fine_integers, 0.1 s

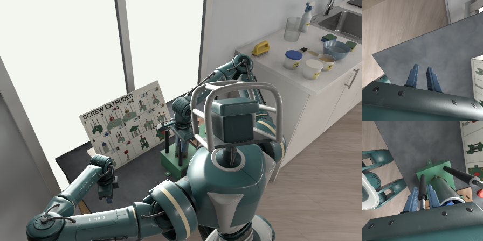R 301 -51 202, 0 1 -100, 99 -13 0, 23. L 352 271 84, 1 -1 -100, 84 -54 1, 22. Base. Camera -301 483 1090, 55 -49 -68, -65 -76 2
30082,-5136,20182,-23545,-20694,-36,2323,35201,27067,8402,27507,14950,90,2180,0,0,0

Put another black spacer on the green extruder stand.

30119,-5094,20107,-23596,-20681,-66,2834,35211,27064,8424,27508,14952,89,2180,0,-8,0
